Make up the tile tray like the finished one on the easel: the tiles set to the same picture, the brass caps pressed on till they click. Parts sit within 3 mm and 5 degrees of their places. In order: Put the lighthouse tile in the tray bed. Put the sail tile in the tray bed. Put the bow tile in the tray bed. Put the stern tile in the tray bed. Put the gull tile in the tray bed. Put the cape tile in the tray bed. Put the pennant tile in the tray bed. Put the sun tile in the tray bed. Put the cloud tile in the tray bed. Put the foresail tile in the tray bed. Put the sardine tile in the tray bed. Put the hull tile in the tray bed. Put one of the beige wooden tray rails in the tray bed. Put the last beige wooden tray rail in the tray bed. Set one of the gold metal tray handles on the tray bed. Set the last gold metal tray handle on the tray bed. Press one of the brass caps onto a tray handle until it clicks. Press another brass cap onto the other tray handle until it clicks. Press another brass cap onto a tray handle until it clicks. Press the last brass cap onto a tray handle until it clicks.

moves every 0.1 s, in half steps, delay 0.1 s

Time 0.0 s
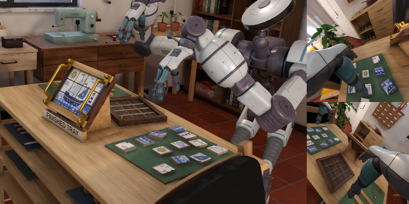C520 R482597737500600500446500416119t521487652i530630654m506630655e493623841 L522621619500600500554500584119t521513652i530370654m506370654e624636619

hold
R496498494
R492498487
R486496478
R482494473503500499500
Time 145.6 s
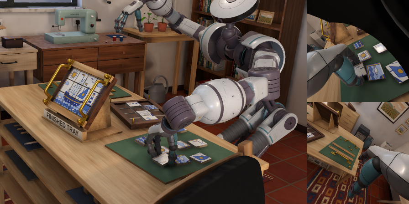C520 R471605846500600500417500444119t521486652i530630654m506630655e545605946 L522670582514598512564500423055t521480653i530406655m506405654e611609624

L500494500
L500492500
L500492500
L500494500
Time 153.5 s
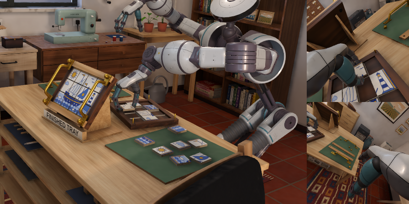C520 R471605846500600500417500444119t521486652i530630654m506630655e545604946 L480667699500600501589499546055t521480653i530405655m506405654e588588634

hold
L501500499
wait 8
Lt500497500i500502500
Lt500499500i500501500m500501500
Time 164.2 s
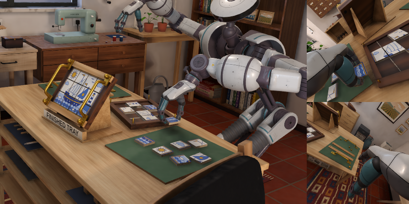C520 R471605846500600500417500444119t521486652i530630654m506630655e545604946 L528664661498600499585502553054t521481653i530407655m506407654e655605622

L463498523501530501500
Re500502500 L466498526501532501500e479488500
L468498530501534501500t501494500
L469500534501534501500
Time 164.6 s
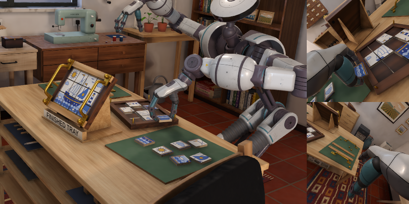C520 R471605846500600500417500444119t521486652i530630654m506630655e545604946 L520664666498600499595502532054t521481653i530407655m506407654e649603621

L474502541501534501500
L477500544501534501500
L480498544501534501500
L483498546501534501500e472488501
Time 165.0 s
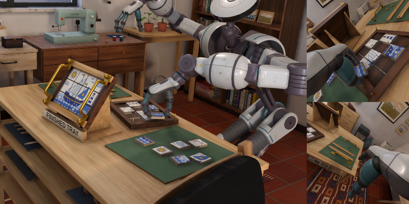C520 R471605846500600500417500444119t521486652i530630654m506630655e545604946 L514664675498600500600502504054t521481653i530407655m506407654e641601621

L484498548501534501500e472486501
L484498548501534501500
L485500546501534499500
L487500547501534499500
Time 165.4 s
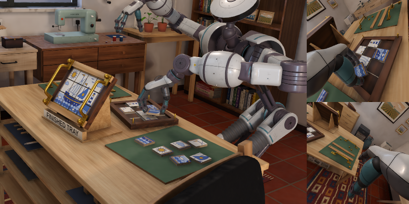C520 R471605846500600500417500444119t521486652i530630654m506630655e545605946 L510663686498600501598502479054t521481653i530407655m506407654e634598621

L488500549501534501500
L488498549501534501500
L491498549503534500500e459488506
L490500550501534499500
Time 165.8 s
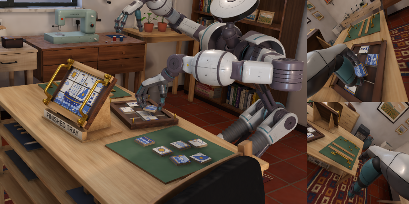C520 R471605846500600501417500444119t521486652i530630654m506630655e545605946 L507663696498600501589503454054t521481653i530407655m506407654e626597622

L490500547501534499500
L490502547501534499500
L488500549501534501500
L488500549501534501500
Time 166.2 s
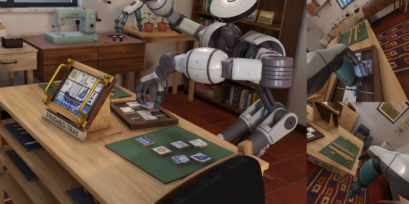C520 R471605846500600501417500444119t521486652i530630654m506630655e545605946 L505663707499600502574502433054t521481653i530407655m506407654e616597624

L490498550501534499500e445498513
L491500549501534499500e444498514
L490500544500530500500
L492502541500524500500
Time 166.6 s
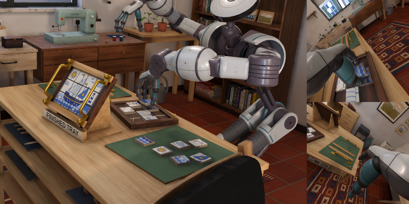C520 R471605846500600500417500444119t521486652i530630654m506630655e545604946 L503663716499600503558502418054t521481653i530407655m506407654e607597626

L492498536501518499500
L494498530501512499500
L494502522500506500500
L495506517
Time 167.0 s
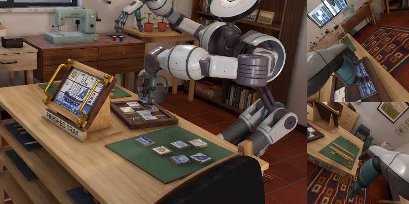C520 R471605846500600501417500444119t521486652i530630654m506630655e545604946 L502663724500600503545502411054t521481653i530407655m506407654e598598628

L496508510500502500500e488496505
L499508504
L499508501
L500504500
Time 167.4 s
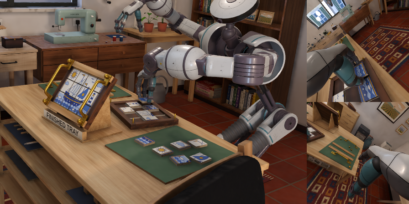C520 R471605846500600500417500444119t521486652i530630654m506630655e545605946 L501665726500600502544502410054t521481653i530407655m506407654e596598629

hold
L500500500
hold
hold
hold
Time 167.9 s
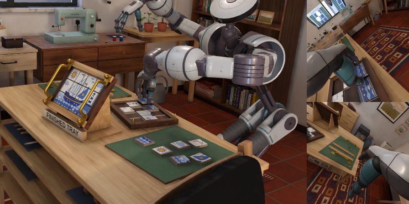C520 R471605846500600500417500444119t521486652i530630654m506630655e545605946 L501666726500600503544502410054t521481653i530407655m506407654e596598629

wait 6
L500502500
L500504500
L499504499
L499504499
L500504500
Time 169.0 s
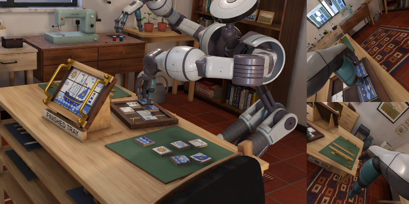C520 R471605846500600500417500444119t521486652i530630654m506630655e545605946 L501666726500600503544502410054t521481653i530407655m506407654e595598629

hold
L500502500
hold
hold
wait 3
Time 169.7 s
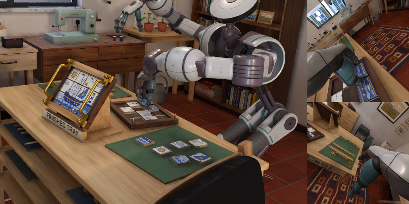C520 R471605846500600500417500444119t521486652i530630654m506630655e545605946 L501667726500600502544502410054t521481653i530407655m506407654e595599629

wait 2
Lt500495499i500503499m500502500
Lt500498500i500501500m500501500
Lt500501500i500499500m500499500
hold
Lt500501500i500499500m500499500
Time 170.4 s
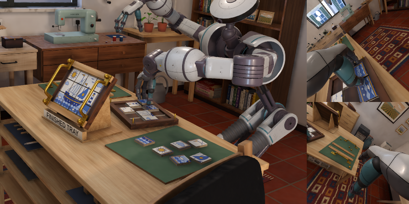C520 R471605846500600500417500444119t521486652i530630654m506630655e545605946 L501667726500600503544502410056t521482653i530406655m506406655e595599629

Lt500502500m500499500
Lt500504500i500497500m500497500
Lt500507500i500492500m500493500
Lt500507500
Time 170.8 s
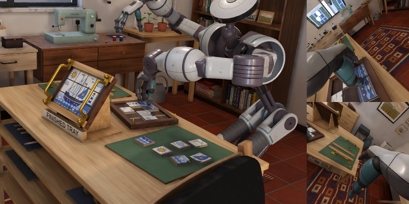C520 R471605846500600500417500444119t521486652i530630654m506630655e545605946 L501667726500600503544502410061t521484653i530404655m506403654e595599629

Lm500496500
Lt501501500i500499500
Lt501498500
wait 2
L500496500t500499500
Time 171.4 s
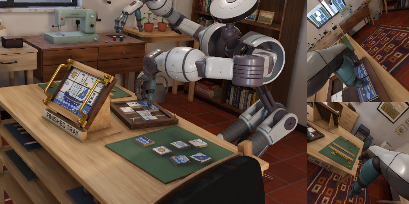C520 R471605846500600500417500444119t521486652i530630654m506630655e545605946 L501667726500600503544502410070t521488653i530398655m506398654e595599629

L500492500
L500484500t500499500
L500480500t500498500
L501476499
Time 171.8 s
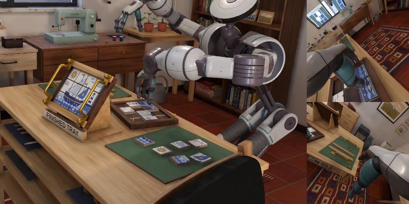C520 R471605846500600500417500444119t521486652i530630654m506630655e545605946 L501665726500600503544502410070t522488653i530398655m506398654e596598629

L505474494
L511478485e519490493
L514484472e528494490
L519490461500498500500e542502487
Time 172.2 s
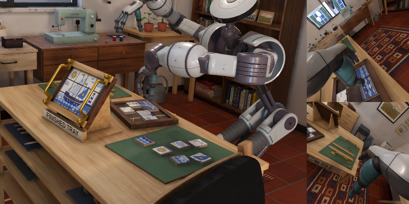C520 R471605846500600500417500444119t521486652i530630654m506630655e545605946 L502660724500600503544502410068t522486653i530398655m506398654e598597629

L526496451e550508483
L532498440500498500500e563510481
L536498430500498500500e570512479
L540498423500496500500e578514482
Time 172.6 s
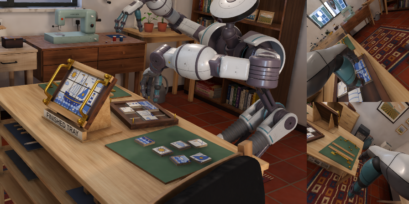C520 R471605846500600500417500444119t521486652i530630654m506630655e545605946 L508659713499600503545503411068t522486653i530398655m506398654e609598625

L544500418e581516484
L544500416499496499500e581516487
L545502414499496499500e579516490
L545502414499496499500e578516495
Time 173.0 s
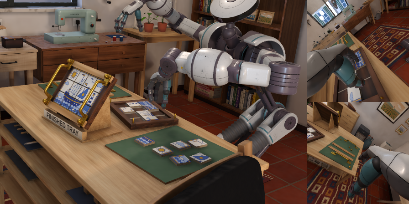C520 R471605846500600500417500444119t521486652i530630654m506630655e545605946 L519659693499600503548503412068t522486653i530398655m506398654e631602621

L544502416e573516496
L544500416499496499500e571514499
L547500415e571514502
L548500417500496500500e568514505
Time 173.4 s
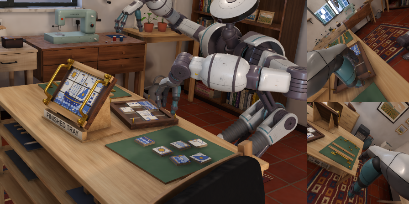C520 R471605846500600500417500444119t521486652i530630654m506630655e545605946 L528659674499600502550503413068t522486653i530398655m506398654e647606621

L548500417500496500500
L548500417499496499500
L547500415
L545500414499496499500
